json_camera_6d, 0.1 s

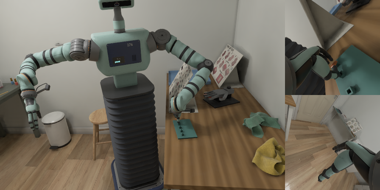R -485 124 904, 9 90 42, 27 39 -88, 81, tips 13 -10 103, 18 89 104, 3 90 105. L 211 151 1182, 8 87 48, 3 48 -88, 10, tips 15 -23 91, 14 -56 92, 6 -37 62. Base. Camera 676, -8 -90 -42
{"right": {"position": [-0.485, 0.124, 0.904], "rotation": [0.958, -0.191, 0.214, 0.274, 0.389, -0.880], "gripper": 0.081, "thumb": [0.013, -0.010, 0.103], "index": [0.018, 0.089, 0.104], "middle": [0.003, 0.090, 0.105]}, "left": {"position": [0.211, 0.151, 1.182], "rotation": [0.996, -0.086, -0.018, 0.026, 0.480, -0.877], "gripper": 0.010, "thumb": [0.015, -0.023, 0.091], "index": [0.014, -0.056, 0.092], "middle": [0.006, -0.037, 0.062]}, "base": [0.000, 0.000, 0.000]}

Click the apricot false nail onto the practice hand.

{"right": {"position": [-0.484, 0.124, 0.904], "rotation": [0.958, -0.191, 0.214, 0.274, 0.388, -0.880], "gripper": 0.081, "thumb": [0.013, -0.010, 0.103], "index": [0.018, 0.089, 0.104], "middle": [0.003, 0.089, 0.105]}, "left": {"position": [0.211, 0.154, 1.184], "rotation": [0.996, -0.085, -0.018, 0.025, 0.478, -0.878], "gripper": 0.010, "thumb": [0.014, -0.023, 0.091], "index": [0.014, -0.056, 0.092], "middle": [0.006, -0.037, 0.062]}, "base": [0.000, 0.000, 0.000]}
